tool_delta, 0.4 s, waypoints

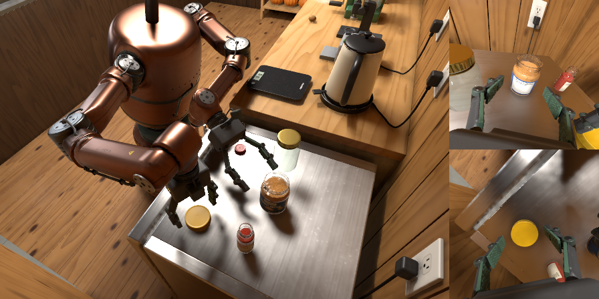R -110 658 355, 0 100 0, 81 0 59, 98. L 67 632 447, 58 43 -69, -77 0 -64, 100. Camera 704, -4 76 65, 100 5 0

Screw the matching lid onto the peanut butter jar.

R495501524500499493490 L499500569500501500492
